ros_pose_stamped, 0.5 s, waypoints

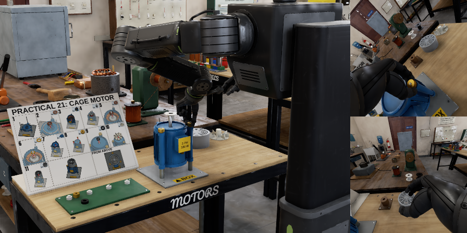R 526 -224 1022, 23 67 -71, 95 -32 0, 35, tips 13 15 104, 20 63 105, 5 63 105, -8 34 56, -18 33 50. L 457 6 951, 0 0 -100, -99 15 0, 17, tips 13 -20 104, 20 -50 106, 5 -51 106, -8 -34 56, -18 -33 50. Base. Camera -796 942 1412, 79 -55 -27, -57 -82 -1
right_pose: {position: {x: 0.5262, y: -0.2236, z: 1.0218}, orientation: {x: -0.751, y: -0.537, z: -0.312, w: 0.221}}
right_gripper: {position: 0.0346}
right_thumb: {thumb_x: 0.0125, thumb_y: 0.0155, thumb_z: 0.1041}
right_index: {index_x: 0.0195, index_y: 0.0628, index_z: 0.1051}
right_middle: {middle_x: 0.0053, middle_y: 0.0626, middle_z: 0.1052}
right_ring: {ring_x: -0.0081, ring_y: 0.0336, ring_z: 0.0555}
right_little: {little_x: -0.0179, little_y: 0.0328, little_z: 0.0502}
left_pose: {position: {x: 0.4571, y: 0.0063, z: 0.9508}, orientation: {x: 0.652, y: -0.758, z: -0.001, w: 0.001}}
left_gripper: {position: 0.0172}
left_thumb: {thumb_x: 0.0126, thumb_y: -0.0204, thumb_z: 0.1043}
left_index: {index_x: 0.0204, index_y: -0.0497, index_z: 0.1059}
left_middle: {middle_x: 0.0052, middle_y: -0.0509, middle_z: 0.1055}
left_ring: {ring_x: -0.0082, ring_y: -0.0337, ring_z: 0.0557}
left_little: {little_x: -0.0182, little_y: -0.0330, little_z: 0.0499}
base: {forward: 0.0000, left: 0.0000, turn_left: 0.000}

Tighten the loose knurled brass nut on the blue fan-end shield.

right_pose: {position: {x: 0.5256, y: -0.2230, z: 1.0222}, orientation: {x: -0.751, y: -0.537, z: -0.313, w: 0.221}}
right_gripper: {position: 0.0349}
right_thumb: {thumb_x: 0.0125, thumb_y: 0.0157, thumb_z: 0.1041}
right_index: {index_x: 0.0205, index_y: 0.0628, index_z: 0.1051}
right_middle: {middle_x: 0.0052, middle_y: 0.0617, middle_z: 0.1055}
right_ring: {ring_x: -0.0081, ring_y: 0.0337, ring_z: 0.0555}
right_little: {little_x: -0.0174, little_y: 0.0327, little_z: 0.0497}
left_pose: {position: {x: 0.4563, y: 0.0064, z: 0.9507}, orientation: {x: 0.652, y: -0.758, z: -0.001, w: 0.001}}
left_gripper: {position: 0.0000}
left_thumb: {thumb_x: 0.0137, thumb_y: -0.0385, thumb_z: 0.1000}
left_index: {index_x: 0.0188, index_y: -0.0404, index_z: 0.1019}
left_middle: {middle_x: 0.0052, middle_y: -0.0447, middle_z: 0.1016}
left_ring: {ring_x: -0.0082, ring_y: -0.0337, ring_z: 0.0515}
left_little: {little_x: -0.0176, little_y: -0.0331, little_z: 0.0464}
base: {forward: -0.0002, left: 0.0000, turn_left: 0.000}
